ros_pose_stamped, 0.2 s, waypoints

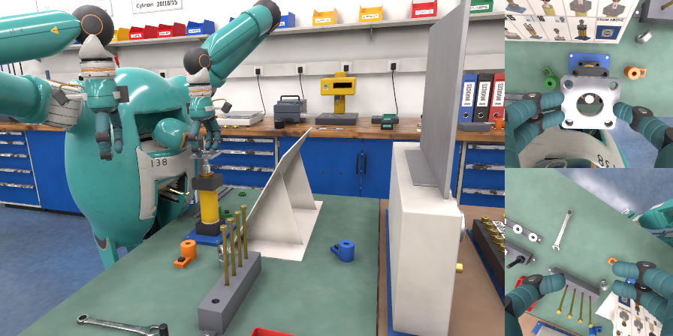R 322 -274 307, 0 0 -100, -81 59 0, 48, tips 0 -33 130, 12 32 131, -12 32 131. L 254 34 249, 2 0 -100, 34 -94 1, 52, tips 0 35 137, 12 -34 136, -12 -34 136. Base. Camera 964 -615 457, -62 74 -26, 77 63 -4
right_pose: {position: {x: 0.3217, y: -0.2736, z: 0.3066}, orientation: {x: 0.452, y: -0.892, z: 0.001, w: 0.000}}
right_gripper: {position: 0.0476}
right_thumb: {thumb_x: 0.0000, thumb_y: -0.0330, thumb_z: 0.1298}
right_index: {index_x: 0.0115, index_y: 0.0317, index_z: 0.1308}
right_middle: {middle_x: -0.0115, middle_y: 0.0317, middle_z: 0.1310}
left_pose: {position: {x: 0.2542, y: 0.0340, z: 0.2489}, orientation: {x: 0.985, y: 0.174, z: 0.010, w: 0.002}}
left_gripper: {position: 0.0524}
left_thumb: {thumb_x: 0.0000, thumb_y: 0.0353, thumb_z: 0.1374}
left_index: {index_x: 0.0115, index_y: -0.0342, index_z: 0.1363}
left_middle: {middle_x: -0.0115, middle_y: -0.0342, middle_z: 0.1360}
base: {forward: 0.0000, left: 0.0000, turn_left: 0.000}

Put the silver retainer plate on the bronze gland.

right_pose: {position: {x: 0.3216, y: -0.2736, z: 0.3066}, orientation: {x: 0.452, y: -0.892, z: 0.001, w: 0.000}}
right_gripper: {position: 0.0475}
right_thumb: {thumb_x: 0.0000, thumb_y: -0.0328, thumb_z: 0.1298}
right_index: {index_x: 0.0115, index_y: 0.0318, index_z: 0.1308}
right_middle: {middle_x: -0.0115, middle_y: 0.0318, middle_z: 0.1309}
left_pose: {position: {x: 0.2533, y: 0.0345, z: 0.2240}, orientation: {x: 0.985, y: 0.173, z: 0.013, w: 0.003}}
left_gripper: {position: 0.0363}
left_thumb: {thumb_x: 0.0000, thumb_y: 0.0154, thumb_z: 0.1290}
left_index: {index_x: 0.0115, index_y: -0.0203, index_z: 0.1320}
left_middle: {middle_x: -0.0115, middle_y: -0.0203, middle_z: 0.1317}
base: {forward: -0.0001, left: -0.0002, turn_left: 0.000}
